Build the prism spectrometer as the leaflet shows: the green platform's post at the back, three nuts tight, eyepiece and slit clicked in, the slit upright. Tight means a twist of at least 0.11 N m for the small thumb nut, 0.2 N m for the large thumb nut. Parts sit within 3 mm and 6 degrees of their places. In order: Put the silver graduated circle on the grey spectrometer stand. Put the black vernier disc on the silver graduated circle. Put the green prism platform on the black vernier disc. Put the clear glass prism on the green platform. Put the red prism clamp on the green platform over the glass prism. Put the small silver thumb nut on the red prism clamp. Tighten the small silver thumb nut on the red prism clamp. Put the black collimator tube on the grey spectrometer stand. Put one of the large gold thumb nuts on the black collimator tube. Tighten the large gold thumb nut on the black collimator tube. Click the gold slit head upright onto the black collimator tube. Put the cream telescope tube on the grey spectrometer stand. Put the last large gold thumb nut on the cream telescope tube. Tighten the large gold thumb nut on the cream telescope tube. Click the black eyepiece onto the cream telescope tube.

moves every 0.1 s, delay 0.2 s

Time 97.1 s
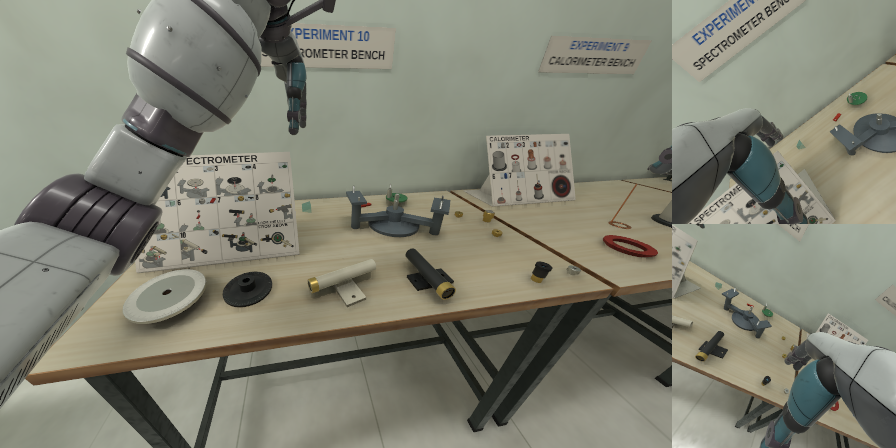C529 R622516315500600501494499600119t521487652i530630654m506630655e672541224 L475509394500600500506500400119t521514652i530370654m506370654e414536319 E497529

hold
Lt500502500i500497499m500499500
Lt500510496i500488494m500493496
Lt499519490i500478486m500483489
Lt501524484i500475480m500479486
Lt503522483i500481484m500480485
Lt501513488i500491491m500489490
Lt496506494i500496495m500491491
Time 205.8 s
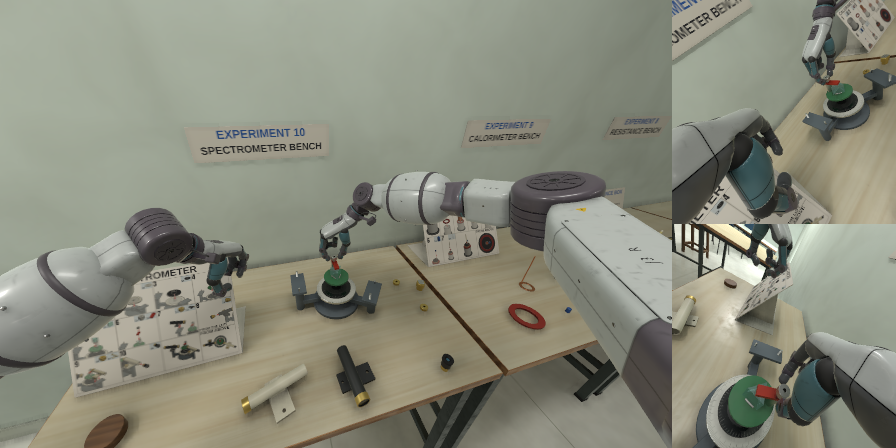C529 R497621417500600500400500501009t511538653i533580655m509556583e594539339 L428607365500600500481500402018t524469633i525414635m509446593e348589260 E491529

Rt502509500i499492499
Rt507509499i495491498
Rt508506500m500500501
Rt508504500i496495499
Rt508504499i496496498m500500501
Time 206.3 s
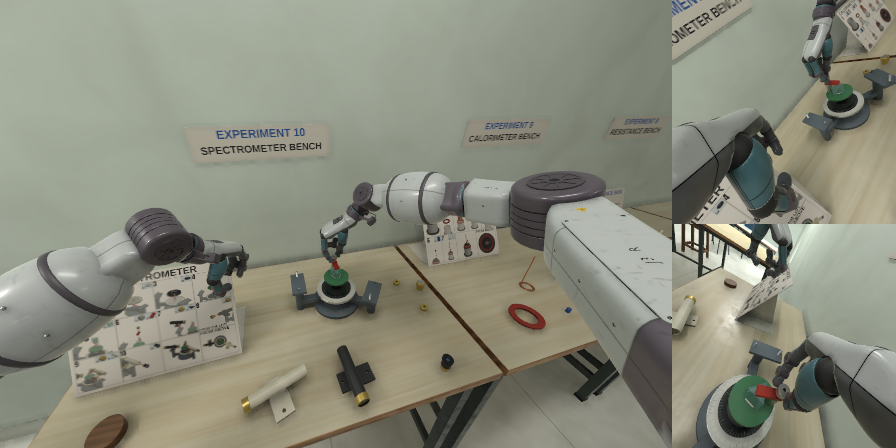C529 R497621417500600500400500501000t506548653i537571654m509555585e594539339 L428607365500600500481500402018t524469633i525414635m509446593e348589260 E491529

Rt509504499i495496498
Rt510504498i495496497m500500501
Rt510504498i494496498
Rt511505498i494495498
Rt511507498i494495498
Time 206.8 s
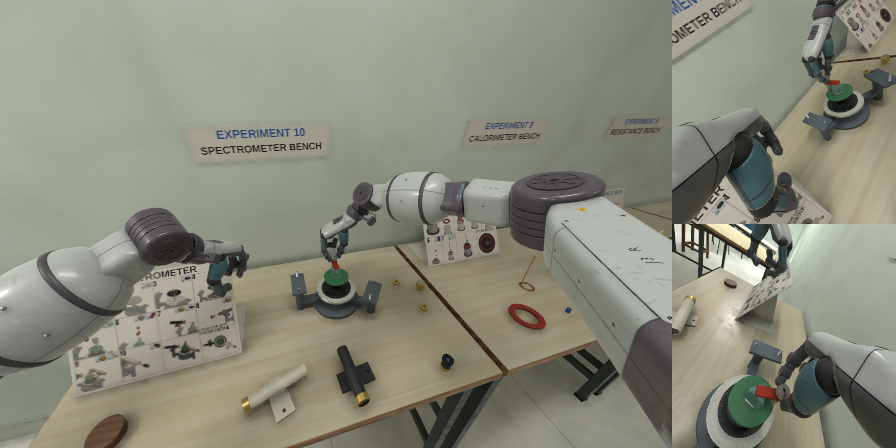C529 R497621417500600500400500501002t512543653i531575654m509555587e594539339 L428608364500600500481500402018t524469633i525414635m509446593e348589260 E491529

Rt510508498i496494498
Rt505500500i497501500
Rt503498499i499503500
Rt501496499i499505500
Rt499497499i502503499
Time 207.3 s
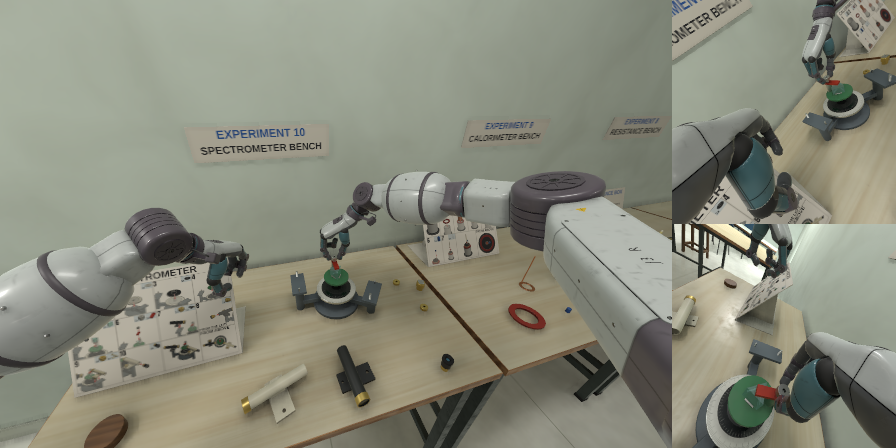C529 R496621417500600500400500501008t521539653i524579655m509555587e594539339 L428607365500600500481500402018t524469633i525414635m509446593e348589260 E491529

Rt492500500i507501500
Rt487505500i513496500
Rt485508500i514492500
Rt490509500i509492500
Rt498509500i501492499
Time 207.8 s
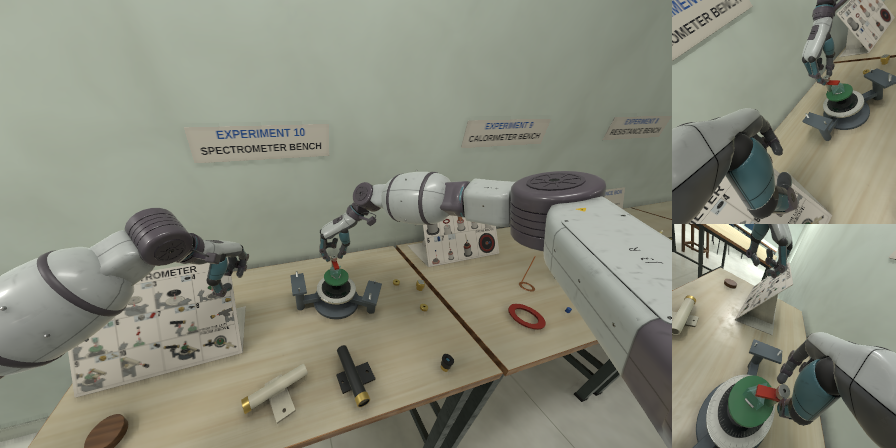C529 R497621417500600500400500501006t509540653i537578655m509555587e594539339 L428608365500600500481500402018t524469633i525414635m509446593e348589260 E491529

Rt505509499i496492498
Rt508509499i495491498
Rt508505500i496495499
Rt508503500i496496499
Rt509503499i496496498
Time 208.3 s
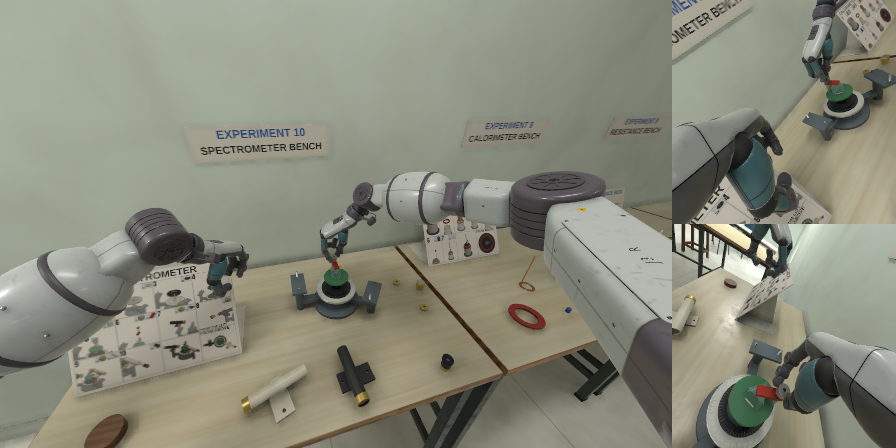C529 R497621417500600500400500501000t507548653i537571654m509555587e594539339 L428608365500600500481500402018t524469633i525414635m509446593e348589260 E491529

Rt510504499i495497498
Rt510504499i494497498
Rt511505498i494496498
Rt511506498i494495498
Rt511507498i495494498
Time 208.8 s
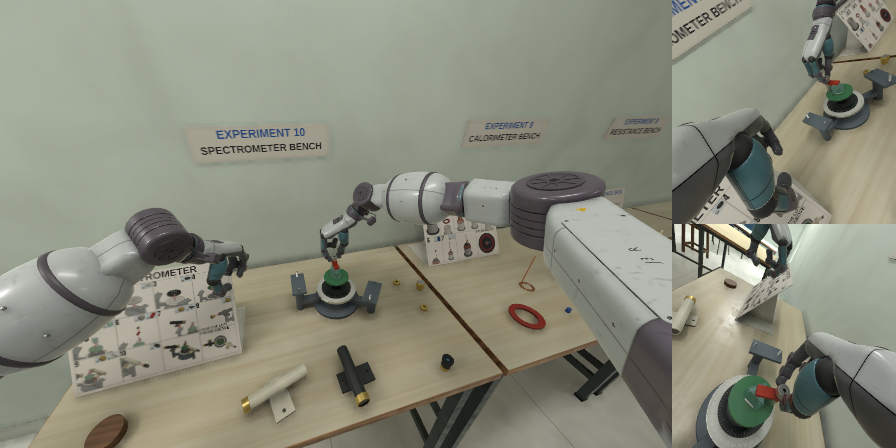C529 R496621417500600500400500501003t513542653i530576655m509555587e594539339 L428608365500600500481500402018t524469633i525414635m509446593e348589260 E491529

hold
Rt504499499i498502499
Rt502497499i499505500
Rt500496499i500505500
Rt495498500i505502500
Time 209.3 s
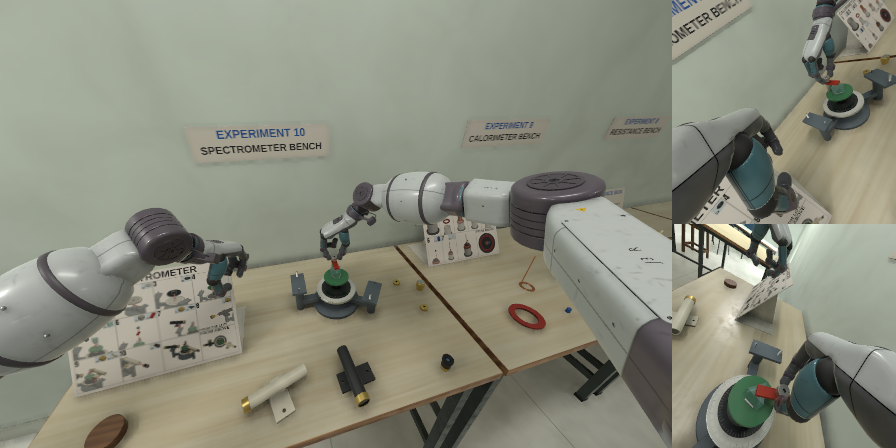C529 R497621417500600500400500501009t521538653i524580654m509555587e594539339 L428608365500600500481500402018t524469633i525414635m509446593e348589260 E491529

R500500500t489502500i511498500
Rt485507500i514493500
Rt487509500i512492500
Rt495509500i505492500
Rt503509500i498492499
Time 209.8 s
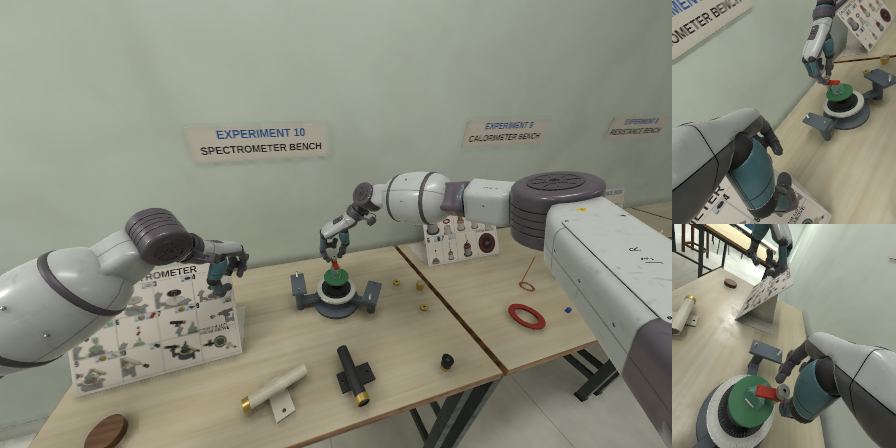C529 R497621417500600500400500501004t506542653i539577655m509555587e594539339 L428608365500600500481500402018t524469633i525414635m509446593e348589260 E491529

Rt507509499i494491498
Rt508506499i495494498
Rt508504500
Rt508503499i496496498
Rt509504499i495496498
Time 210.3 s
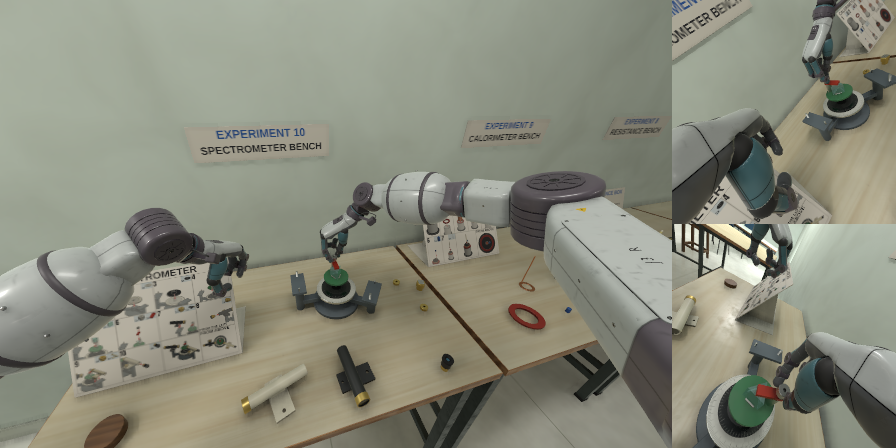C529 R497621417500600500400500501000t507547653i536572655m509555587e594539339 L428608365500600500481500402018t524469633i525414635m509446593e348589260 E491529

Rt510504499i494496498
Rt511504498i494496498
Rt511506498i494495498
Rt511507498i495494498
Rt509508498i496494498
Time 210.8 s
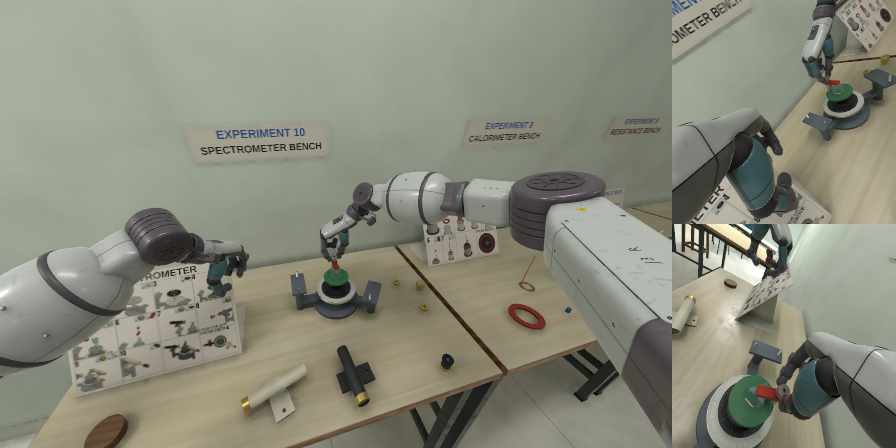C529 R497621417500600500400500501004t515541653i529576655m509555587e594539339 L428608365500600500481500402018t524469633i525414635m509446593e348589260 E491529

Rt505500499i497501499
Rt503498499i499504499
Rt501496499i500505499
Rt497498500i503503500
Rt491501500i509500500
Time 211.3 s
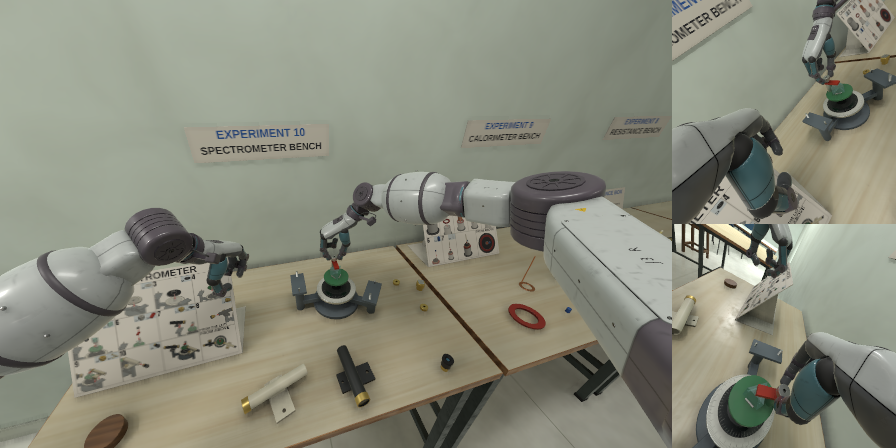C529 R497621417500600500400500501010t521538653i524581654m509555587e594539339 L428607365500600500481500402018t524469633i525414635m509446593e348589260 E491529

Rt486505500i513495500
Rt486509500i513492500
Rt492509500i507492500
Rt500509500i501492500
Rt506509499i495491498
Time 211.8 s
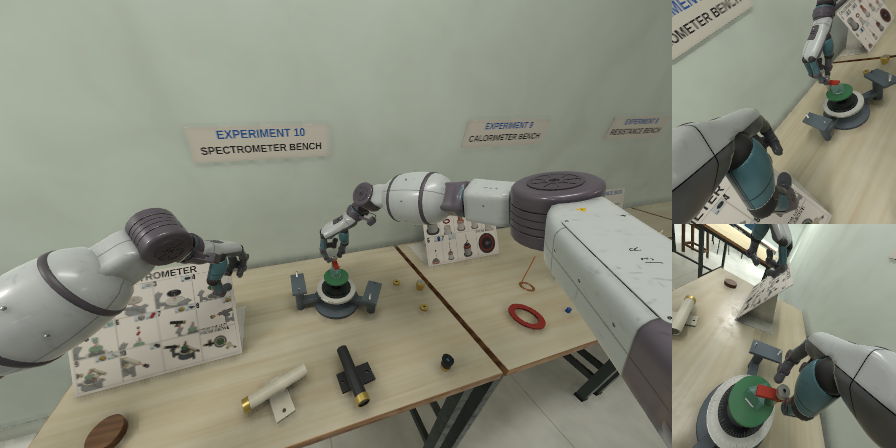C529 R497621417500600500400500501001t504544653i540575654m509555587e594539339 L428608365500600500481500402018t524469633i525414635m509446593e348589260 E491529

Rt508508499i495491498
Rt508504500i496495499
Rt508503500i496496499
Rt509503499i496496498
Rt510504499i495496498
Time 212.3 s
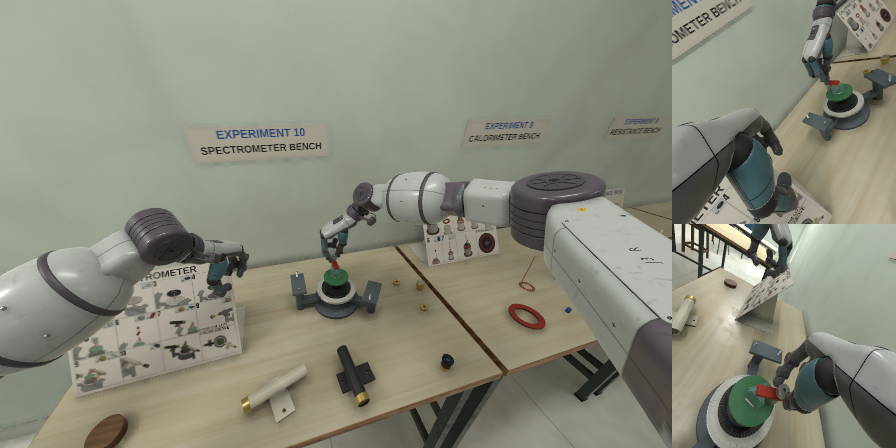C529 R497621417500600500400500501000t508547653i536572655m509555587e594539339 L428607365500600500481500402018t524469633i525414635m509446593e348589260 E491529

Rt510504498i494496497
Rt511505498i493496498
Rt511506498i494495498
Rt510508498i495494498
Rt509509498
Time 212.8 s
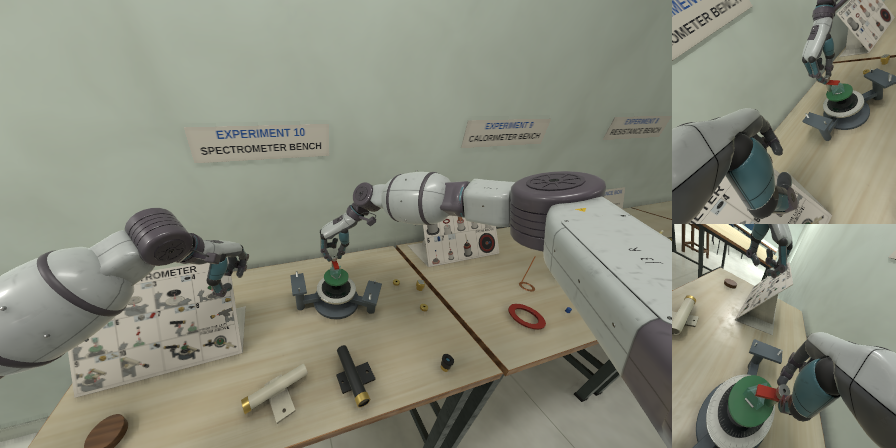C529 R497621417500600500400500501005t516540653i527577655m509555587e594539339 L428608364500600500481500402018t524469633i525414635m509446593e348589260 E491529

Rt504499499i498502499
Rt502496499i500505500
Rt499497499i501504500
Rt494499500i507502500
Rt487504500i512497500
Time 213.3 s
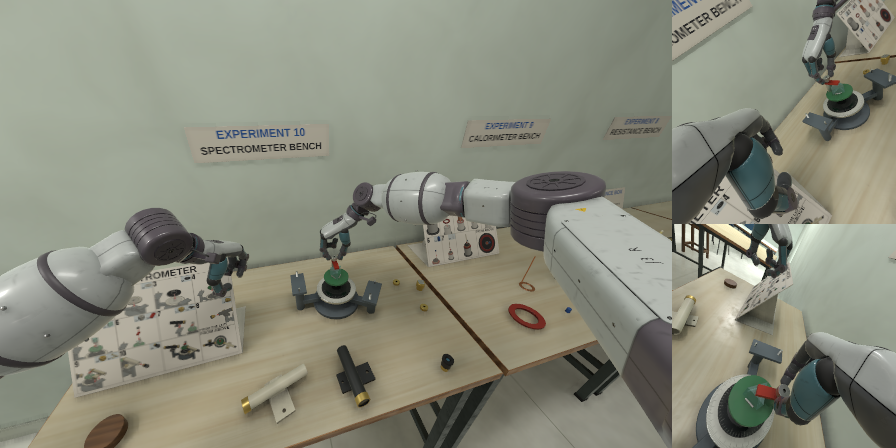C529 R497621417500600500400500501011t521537653i524582654m509556587e594539339 L428608365500600500481500402018t524469633i525414635m509446593e348589260 E491529

R500501500t485508500i514493500
Rt489509500i510492500
Rt497509499i503492499
Rt504509499i497491498
Rt508509499i495491498
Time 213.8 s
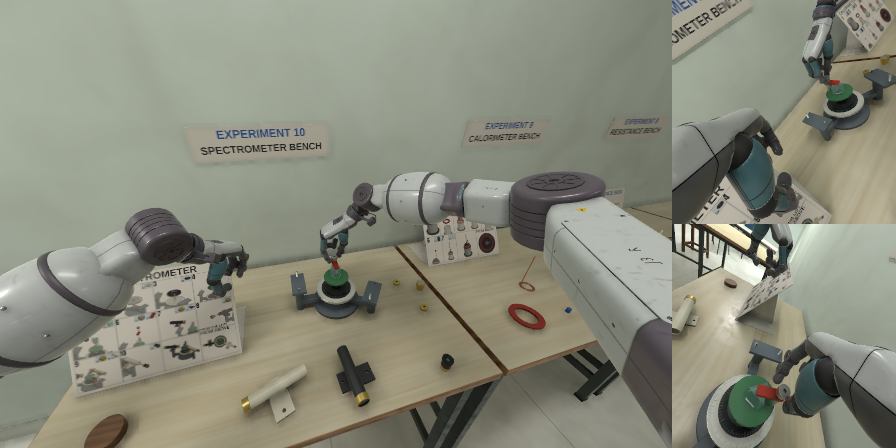C529 R497621417500600500400500501000t504545653i540574654m509556587e594539339 L428608364500600500481500402018t524469633i525414635m509446593e348589260 E491529

Rt508505500i496495499
Rt508504500
Rt508503500i496496499
Rt509503499i495497498
Rt510504499i494497498
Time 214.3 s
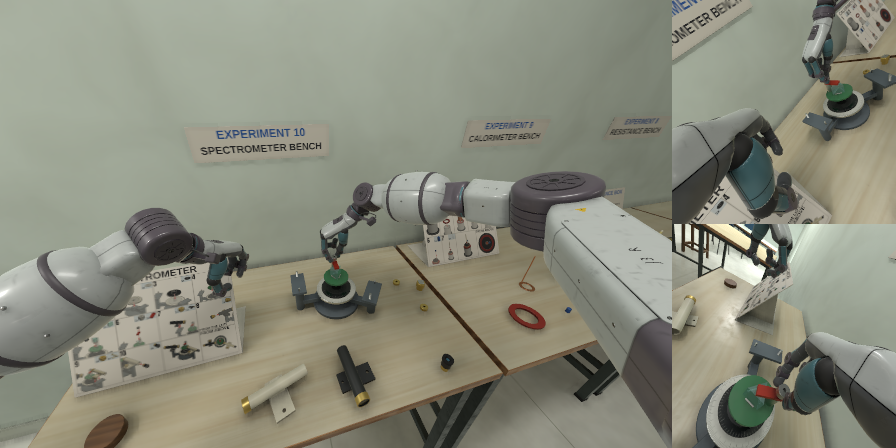C529 R497621417500600500400500501000t508546653i536572655m509556587e594539339 L428607365500600500481500402018t524469633i525414635m509446593e348589260 E491529

Rt512504498i494496497
Rt512506498i494495498
Rt511507498i494494498
Rt510508498
Rt504500500i497501500
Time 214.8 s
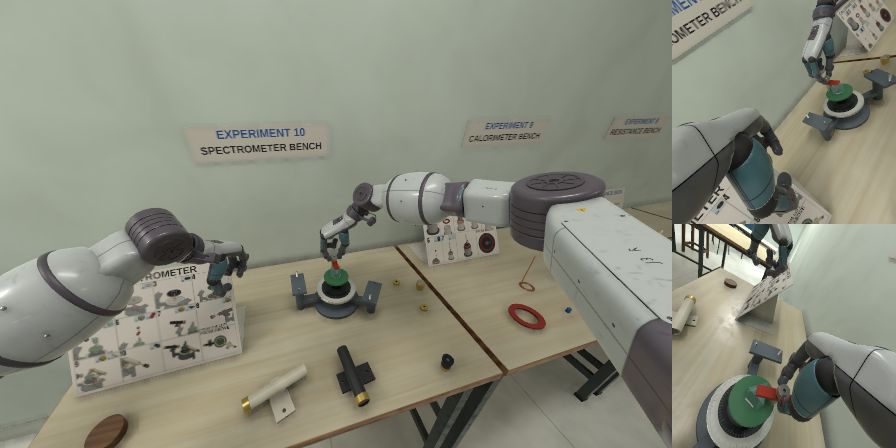C529 R496621417500600500400500501006t517540653i526577655m509556587e594539339 L428608365500600500481500402018t524469633i525414635m509446593e348589260 E491529

Rt501497499i499504500
Rt500496499i500505500
Rt496498499i504503499
Rt490501500i510499500
Rt485506500i514494500
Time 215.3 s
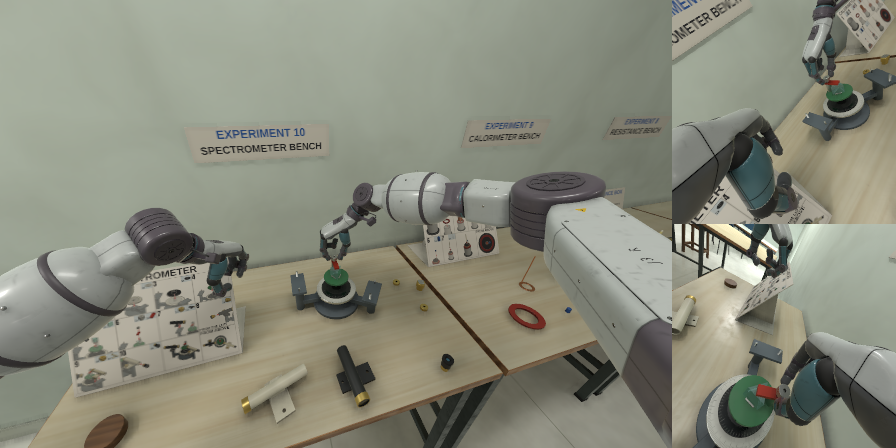C529 R497621417500600500400500501012t520537653i524582655m509556587e594539339 L428608365500600500481500402018t524469633i525414635m509446593e348589260 E491529

Rt487509500i513492500
Rt493509500i506492500
Rt502509500i500492499
Rt507509499i495491498
Rt509506500
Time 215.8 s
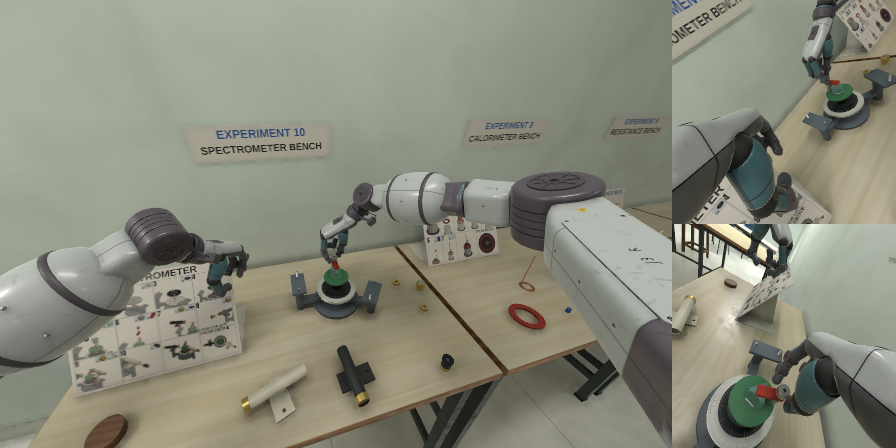C529 R497621417500600500400500501000t505546653i539572655m509556587e594539339 L428608365500600500481500402018t524469633i525414635m509446593e348589260 E491529

Ri496495499
Rt508504499i496496498
Rt509504499i495496498
Rt510503499i494496498
Rt511504498i494496498
